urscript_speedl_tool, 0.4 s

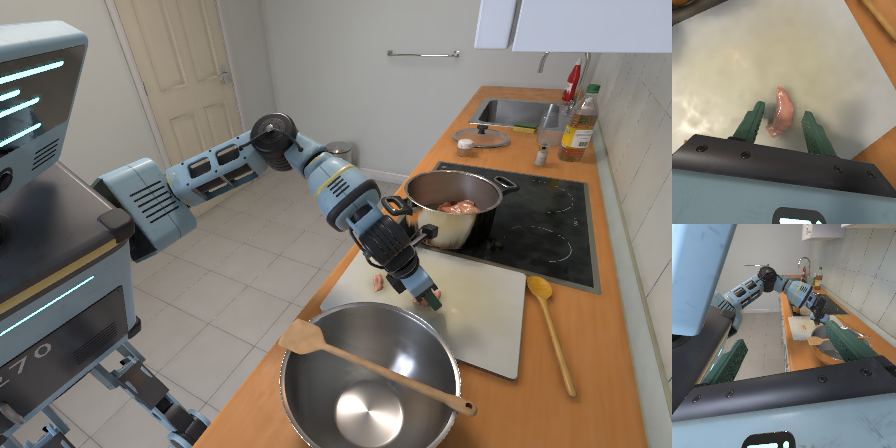R -349 215 189, 53 15 83, 84 -22 -49, 110. L 170 546 528, 49 85 17, 33 0 -95, 53. Camera 579, -3 55 83, 100 5 0

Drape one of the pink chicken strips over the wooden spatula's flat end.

speedl(in_tool([0.000, 0.000, 0.000, 0.00, 0.00, 0.00]), a=5) # right
rq_move(0) # right
speedl(in_tool([-0.010, 0.003, 0.022, 0.00, 0.00, 0.00]), a=5) # left
rq_move(132) # left
